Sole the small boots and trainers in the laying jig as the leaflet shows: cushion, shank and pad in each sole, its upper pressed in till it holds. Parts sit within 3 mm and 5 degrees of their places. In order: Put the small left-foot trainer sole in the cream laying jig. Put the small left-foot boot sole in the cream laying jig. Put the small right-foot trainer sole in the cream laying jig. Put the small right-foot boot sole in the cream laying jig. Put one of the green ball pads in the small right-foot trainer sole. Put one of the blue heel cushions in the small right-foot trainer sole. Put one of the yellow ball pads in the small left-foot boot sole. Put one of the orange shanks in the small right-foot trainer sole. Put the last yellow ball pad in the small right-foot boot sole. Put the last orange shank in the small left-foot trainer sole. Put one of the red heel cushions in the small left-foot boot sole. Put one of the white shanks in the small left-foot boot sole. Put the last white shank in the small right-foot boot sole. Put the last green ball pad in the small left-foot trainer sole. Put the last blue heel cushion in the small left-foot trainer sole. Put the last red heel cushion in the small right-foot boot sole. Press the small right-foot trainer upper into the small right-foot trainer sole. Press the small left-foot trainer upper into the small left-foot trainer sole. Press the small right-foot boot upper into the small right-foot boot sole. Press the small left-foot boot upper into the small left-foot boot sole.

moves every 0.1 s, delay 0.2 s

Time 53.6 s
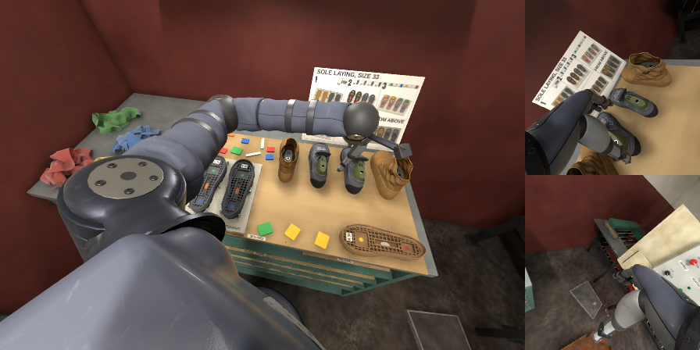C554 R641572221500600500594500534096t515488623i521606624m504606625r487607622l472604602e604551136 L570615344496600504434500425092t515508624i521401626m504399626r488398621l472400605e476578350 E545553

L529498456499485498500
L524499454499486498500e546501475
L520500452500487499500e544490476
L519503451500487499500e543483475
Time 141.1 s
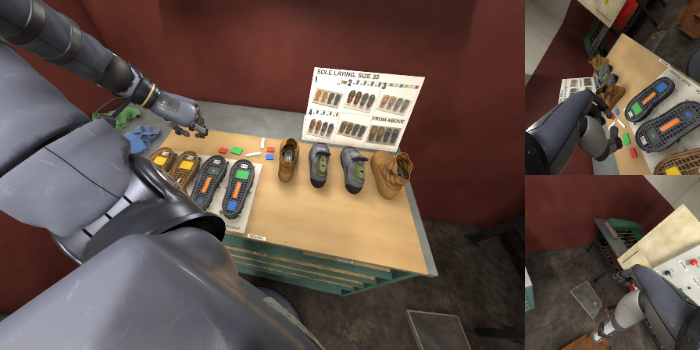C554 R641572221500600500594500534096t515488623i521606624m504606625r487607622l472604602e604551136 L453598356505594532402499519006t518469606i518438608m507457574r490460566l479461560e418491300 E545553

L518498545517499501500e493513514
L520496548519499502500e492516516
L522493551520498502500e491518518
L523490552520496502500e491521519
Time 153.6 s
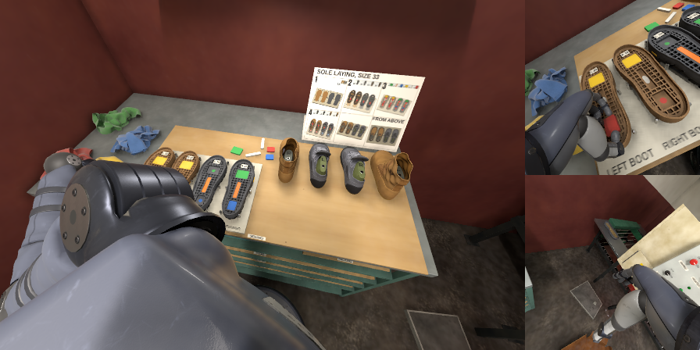C554 R641572221500600500594500534096t515488623i521606624m504606625r487607622l472604602e604551136 L391651342520596481479485403018t517477607i518432608m507456565r490458557l479459552e402605255 E545553

L497500503
hold
Li500504499
Lt500499499i500501499
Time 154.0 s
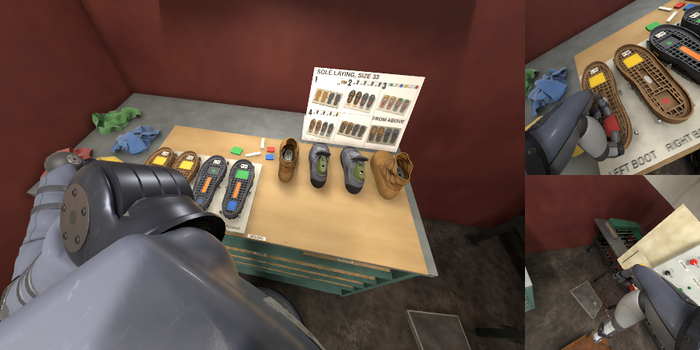C554 R641572221500600500594500534096t515488623i521606624m504606625r487607622l472604602e604551136 L391651343520596481479485403018t517477607i517432608m507456565r490458557l479459552e401605256 E545553

Lt500501500i500499500
L499500500500500499500t500503500i500498500
Lt499504501i500496500
Lt500502500m500501503r500500502l500501502
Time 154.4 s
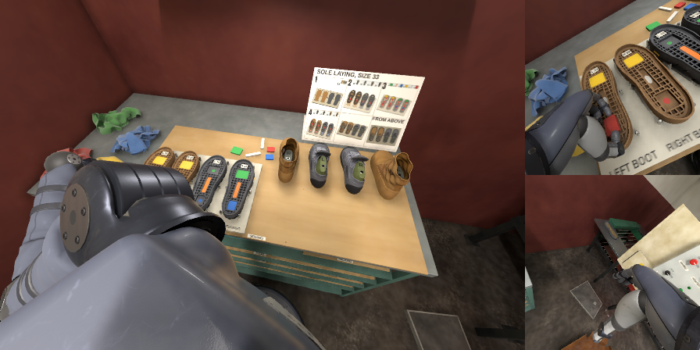C554 R641572221500600500594500534096t515488623i521606624m504606625r487607622l472604602e604551136 L390651343520596481479485403019t517478607i517431608m507456565r490458557l479459552e401605256 E545553

Lt500500499m500501506l500500503
Lt500499499m500500506r500501506l500500503
Lm500500505l500500503
L500498500m500500504r500499503
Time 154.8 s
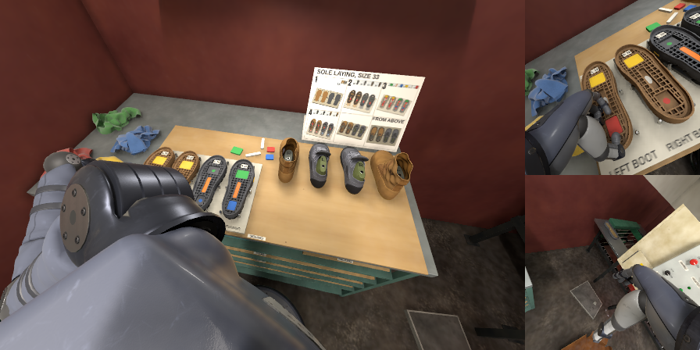C554 R641572221500600500594500534096t515488623i521606624m504606625r487607622l472604602e604551136 L390651343520596481479485403022t517479606i517428608m507457570r490459560l478459555e401605256 E545553

L501495500r500500502l500500502
L501492500
L500492500r500501502l500501501
L500495500
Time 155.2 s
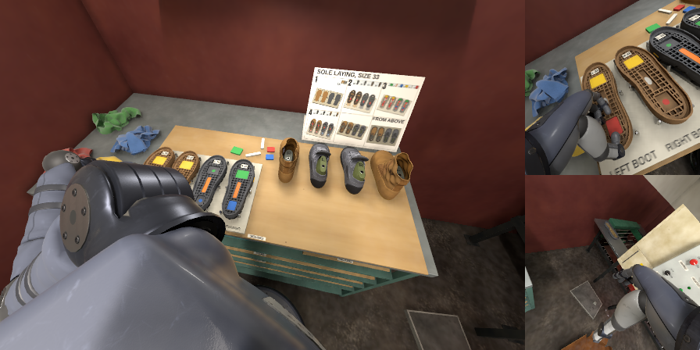C554 R641572220500600500594500534096t515488623i521606624m504606625r487607622l472604602e604551136 L391649343520596481479485403022t517479606i517428608m507457574r490459564l478459557e401605256 E545553

hold
Ll501500501
Ll501500501
L500498500
L501490501501501500500l500501501
L504482503501502501500t500499500
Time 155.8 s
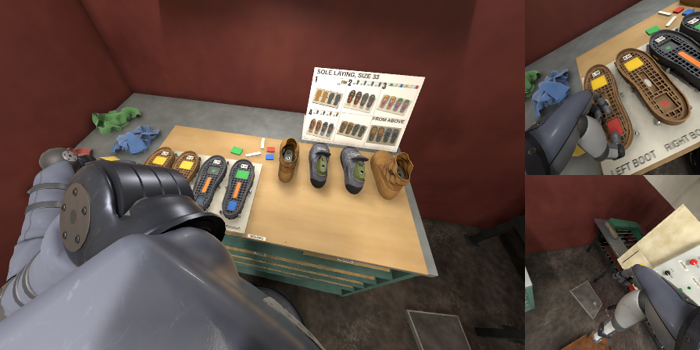C554 R641572220500600500594500534096t515488623i521606624m504606625r487607622l472604602e604551136 L391647343520596481479485403022t517479606i517428608m507457574r490459566l479460559e400604256 E545553

L518482511501507501500
L533487520501512501500i500501499
L543494526502515502500
L548500528502517502500
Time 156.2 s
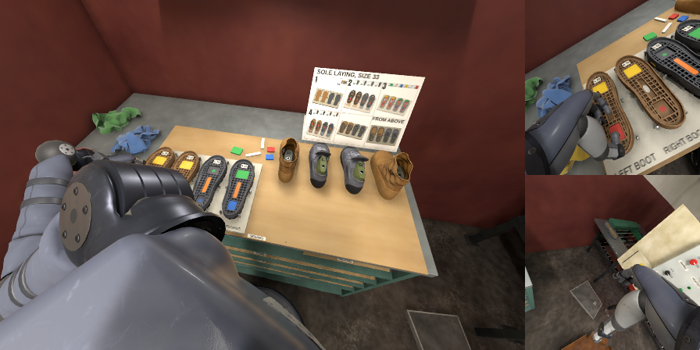C554 R641572221500600500594500534096t515488623i521606624m504606625r487607622l472604602e604551137 L394641346518597482474487404021t517478606i517428608m507457574r490459566l478461560e399602258 E545553

L548502527503518502500t500497499i500503499m500500499r500500499l501500499
L547502526503517501500t500498500i500501500m499500500r500501500l501500500
L546502526503517501500t500498500i500502500l500500499
L546502527504517501500i500500501m500500501r500500501l500500501
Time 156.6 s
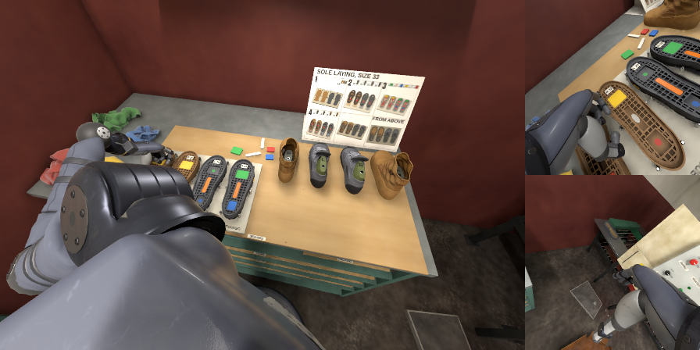C554 R641572220500600500594500534096t515488623i521606624m504606625r487607622l472604602e604551136 L414640357510598481451488414020t517478606i517429607m507457574r490459566l479461560e398603269 E545553

L546503527504517500500i500502500m501500500r500499500l500500499
L545503527503517500500t500501500i500500501l500500501
L544503528503517500500t500500501
L545504528504517500500t499500500i500501500
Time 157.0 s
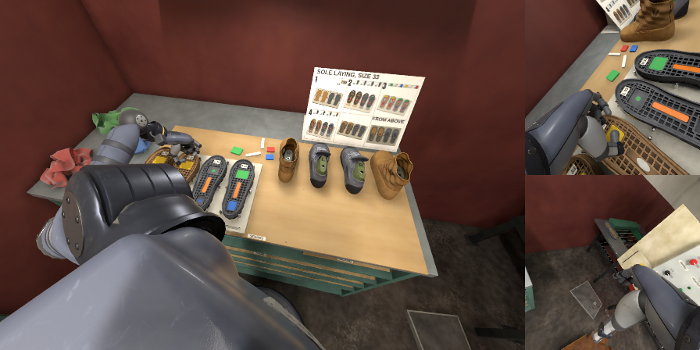C554 R641572221500600500594500534096t515488623i521606624m504606625r487607622l472604602e604551136 L437642371503599484428491431017t517476606i517431607m507457574r490460566l479461559e401603290 E545553

L547504528504517500500t500499500i500501500m499500500
L547503529504517499500r500501500
L546502528504517499500
L545501527504517499500
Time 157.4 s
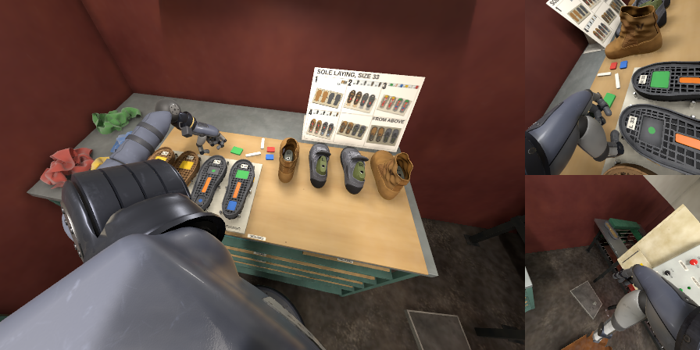C554 R641572220500600500594500534096t515488623i521606624m504606625r487607622l472604602e604551136 L455643382499599488414493450016t517476606i517431608m507457574r490459566l479461560e406602305 E545553

L545501527504517498500t500498499i500503499m500500499r500500499l500500499
L546502527504517498500t500498500i500501500m500500501r499500500
L547502528504518498500i500502499m501500500
L547504528503517498500i500501500m500500501r500500501
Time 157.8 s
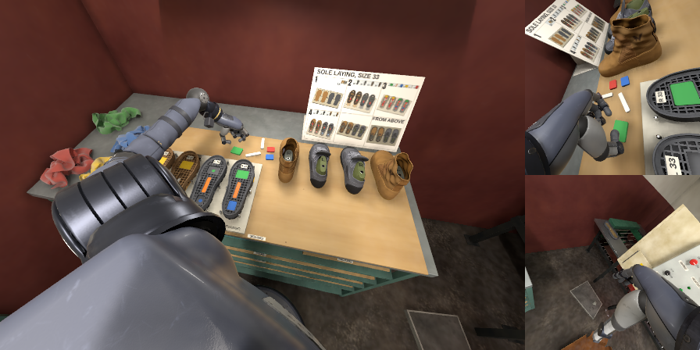C554 R641572220500600500594500534096t515488623i521606624m504606625r487607622l472604602e604551136 L475644394498600493403496474015t517475606i517432608m506457574r490460566l478461560e418599324 E545553

L543509525503515498500t500499499i500502499m500500499r500499500
L537514520503513498500t500499500i500500501m500499500
L523517511502508499500
L508518504i500499500m500500501
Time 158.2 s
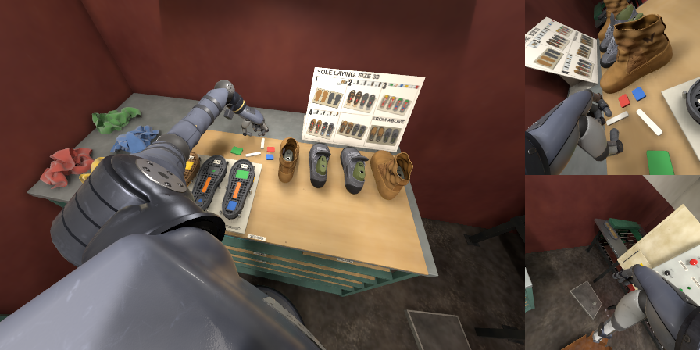C554 R641572220500600500594500534096t515488623i521606624m504606625r487607622l472604602e604551136 L497648408499600498400499502012t517473606i517434607m506457574r490460566l478461559e448597340 E545553

L500512500r500500501
L499503500501500499500
L500500500t500501500
hold
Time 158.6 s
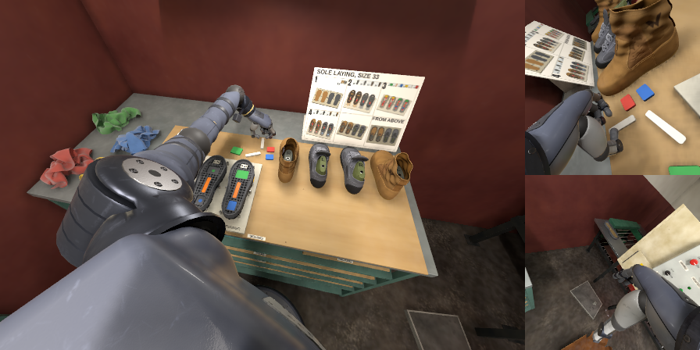C554 R641572220500600500594500534096t515488623i521606624m504606625r487607622l472604602e604551136 L501654410500600499400500507012t517472606i517433608m506456574r490459566l478461559e453597341 E545553

hold
hold
L500505499
L500511499
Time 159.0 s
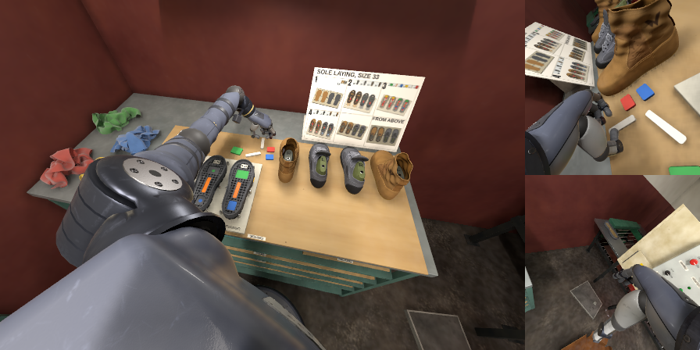C554 R641572220500600500594500534096t515488623i521606624m504606625r487607622l472604602e604551136 L501654410500600500400500507013t517473606i517433607m506457574r490459566l478461559e453597341 E545553

L500513499
L501511499
L501510499
L499508499
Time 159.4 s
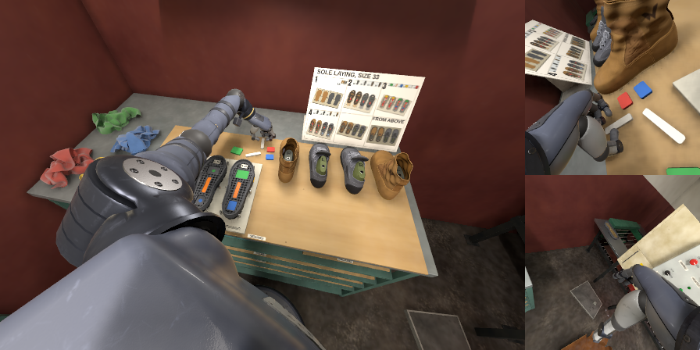C554 R641572220500600500594500534096t515488623i521606624m504606625r487607622l472604602e604551136 L501658409500600500400500507013t517473606i517433607m506457574r490459566l478461559e454598341 E545553

L499504500
hold
hold
Lt500496500i500504500
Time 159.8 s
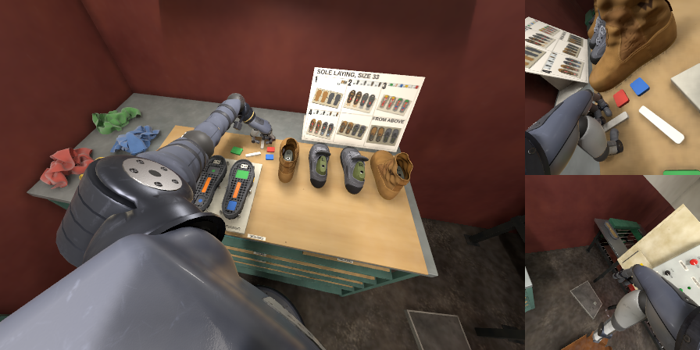C554 R641572221500600500594500534096t515488623i521606624m504606625r487607622l472604602e604551136 L501661409500600500400500507013t517473606i517433607m506457574r490459566l478461559e456598341 E545553

Lt501495500
Li501505500
Li500505500
Lt500499500i501505500
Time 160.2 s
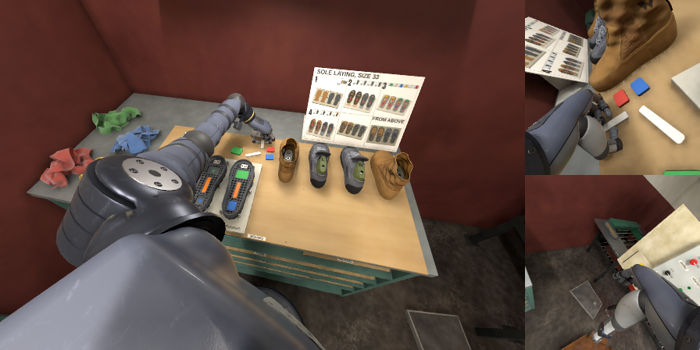C554 R641572221500600500594500534096t515488623i521606624m504606625r487607622l472604602e604551136 L501661409500600500400500507008t517469606i518436608m506457574r490459566l478461559e456598341 E545553

Lt500498500i501505500
Lt500497500i501505500
Lt500497500i500505500
Lt500500499i500501499r500500499
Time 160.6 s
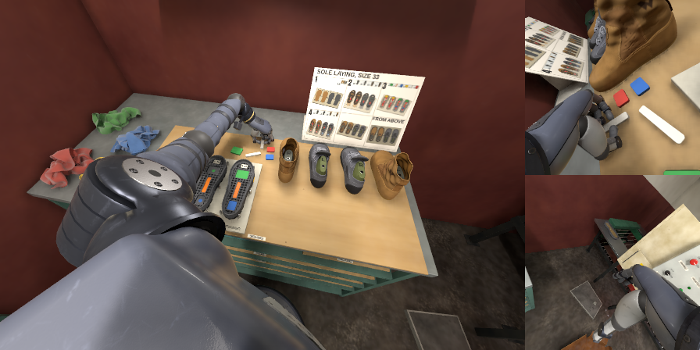C554 R641572220500600500594500534096t515488623i521606624m504606625r487607622l472604602e604551136 L501661409500600500400500507003t518467607i519442608m506457574r490459566l478461559e456598341 E545553

Lt500497497i500503497m500500497r500500497l501499498
hold
Lt501496498i501504498m500500497r500500497l501499497
Lm500500497r500500497
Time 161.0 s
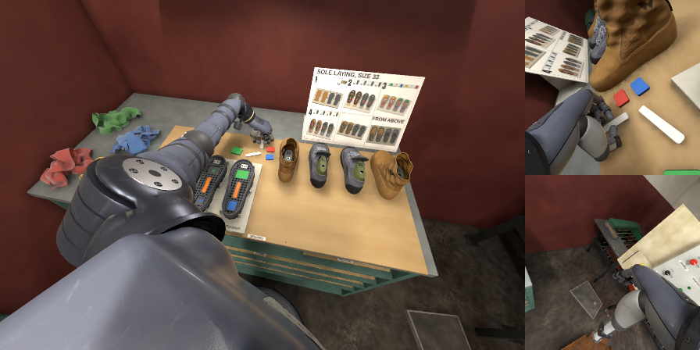C554 R641572221500600500594500534096t515488623i521606624m504606625r487607622l472604602e604551136 L501661409500600500400500507002t518467606i518442608m506457573r490459564l479460558e456598341 E545553

L500496499m500500497l500500498
L500492499m500500497r500500497l500500498
L499487500
L499484500t500496498m500500497r500499497l500499498
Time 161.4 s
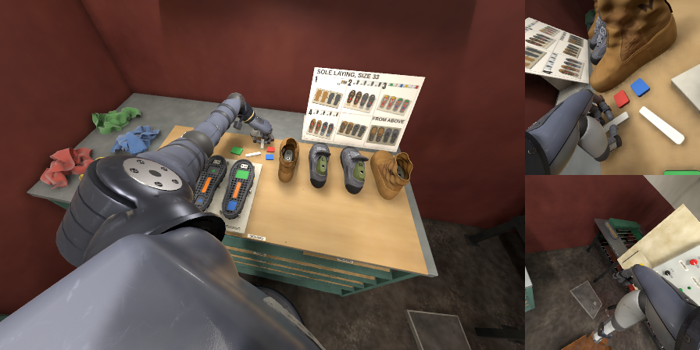C554 R641572220500600500594500534096t515488623i521606624m504606625r487607622l472604602e604551136 L501660409500600500400500507002t518467606i519442608m506457569r490459561l479460555e455598341 E545553

L499485500
L500487499
L500492500m500499498r500499499l500500499
hold
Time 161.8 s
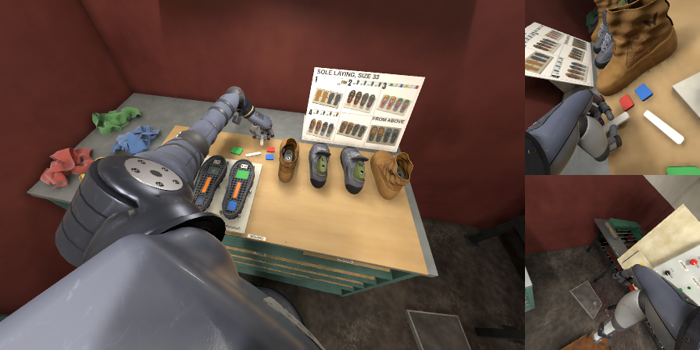C554 R641572220500600500594500534096t515488623i521606624m504606625r487607622l472604602e604551136 L501654409500600500400500507002t518467606i519442608m506457566r490459558l478459553e452598341 E545553

L500500500
hold
L500498500i501506498
L499490499t500493496i501508496
L496482498500501500500t500492496r500499499
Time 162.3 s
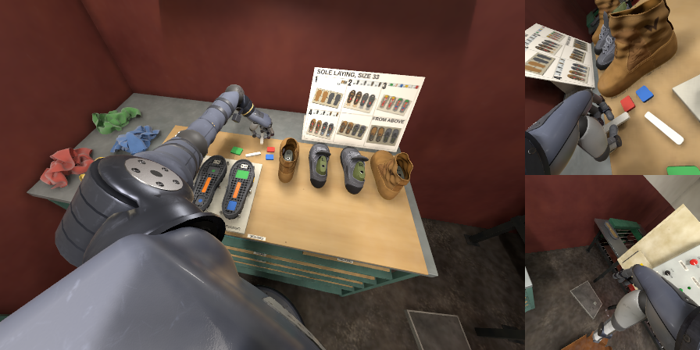C554 R641572220500600500594500534096t515488623i521606624m504606625r487607622l472604602e604551136 L501652409500600500400500507003t518467607i519442608m506456564r490458558l478459552e451597341 E545553

L484478492501501500500i501509495m500500499l500499499
L470479486501501500500r500499498
L460488481501502500500
L455496478502502500500
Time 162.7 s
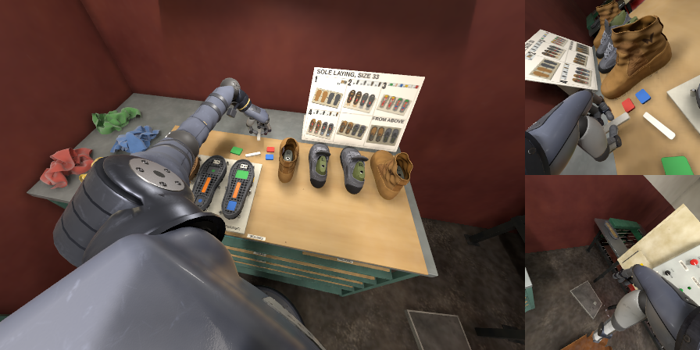C554 R641572220500600500594500534096t515488623i521606624m504606625r487607622l472604602e604551136 L496645406500600501400500508003t518467607i518443608m506456564r490457557l478458552e445597339 E545553

L453500477502502500500
L453501478501502500500
L453501478501502500500
L452501478502502500500
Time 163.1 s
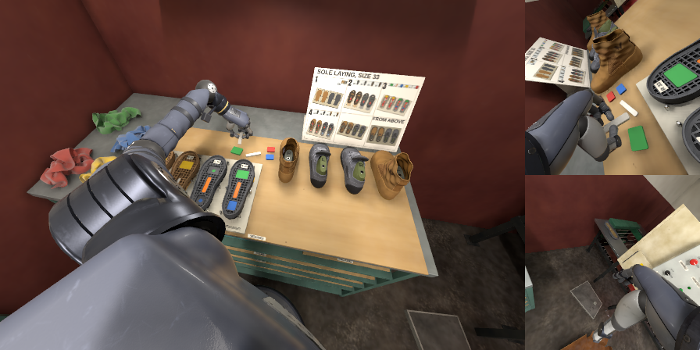C554 R641572220500600500594500534096t515488623i521606624m504606625r487607622l472604602e604551136 L473643396500600505401499512002t518467607i518443608m506456563r490457556l478458551e421596328 E545553

L452501478502502500500
L452501478501502500500
L452501478501502500500
L452502478501502500500
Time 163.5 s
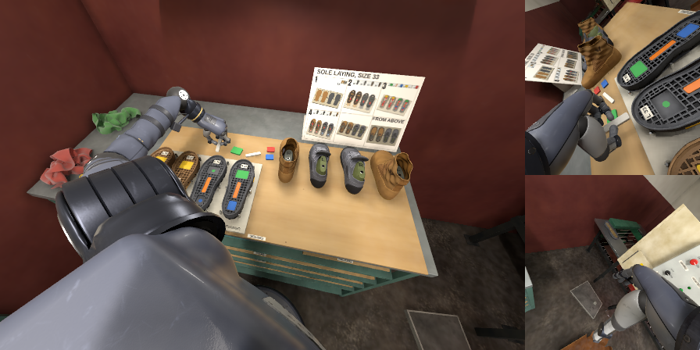C554 R641572221500600500594500534096t515488623i521606624m504606625r487607622l472604602e604551136 L452643386501600508401500515002t518467607i518443608m506456563r490457556l478458551e407595315 E545553

L453501478501502500500
L453500479502501500500
L453501479502501500500
L452502478501502501500
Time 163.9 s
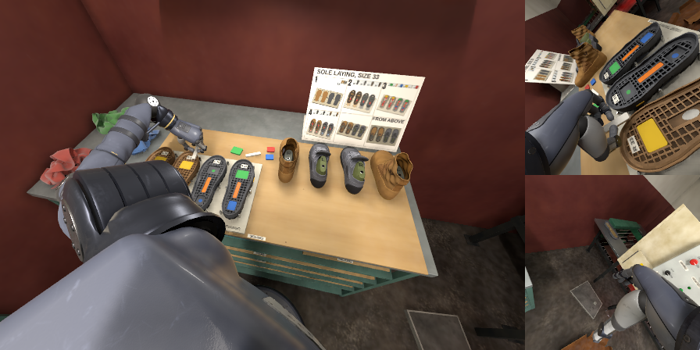C554 R641572220500600500594500534096t515488623i521606624m504606625r487607622l472604602e604551136 L431642377502599512401500517002t518467607i518443608m506456563r490457556l478458551e400596302 E545553

L452502477501502501500e489494479
L453502478501502500500e490493480
L454502479501502500500
L456502480501501500500
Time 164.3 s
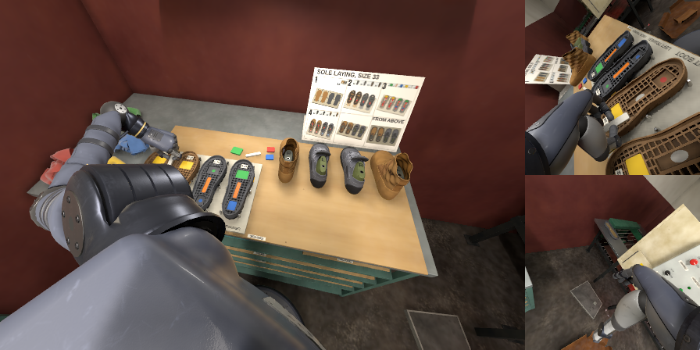C554 R641573220500600500594500534096t515488623i521606624m504606625r487607622l472604602e604551136 L413643368502599514402499520003t518467607i518443608m506456563r490457556l478458551e396596294 E545553

L464504484501501500500
L475507488501501500500
L487510494
L496512498
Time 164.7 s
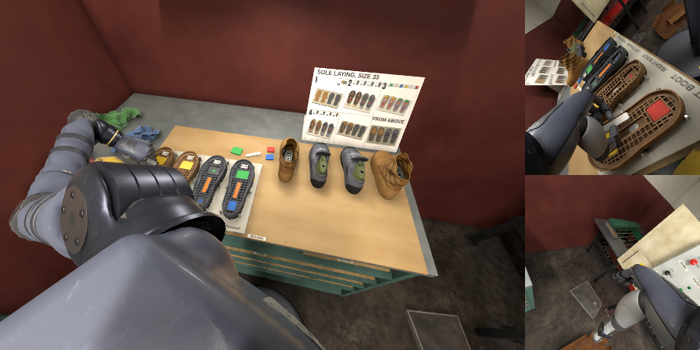C554 R641572220500600500594500534096t515488623i521606624m504606625r487607622l472604602e604551136 L396644361503599516402499522003t518467607i518443608m506456563r490457556l478458551e394593289 E545553

L500508500
hold
L500500500
hold
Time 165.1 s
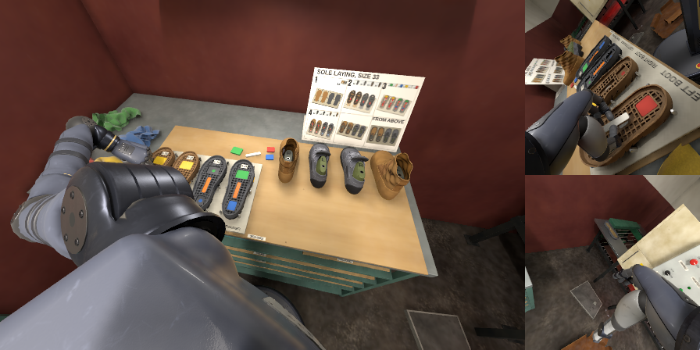C554 R641572221500600500594500534096t515488623i521606624m504606625r487607622l472604602e604551136 L393647360503599516402499522003t518467607i518443608m506456563r490457556l478458551e394594288 E545553

hold
L501501499497501499500
L501502498495502498500
L500503499
L500503499
L500502499499500500500
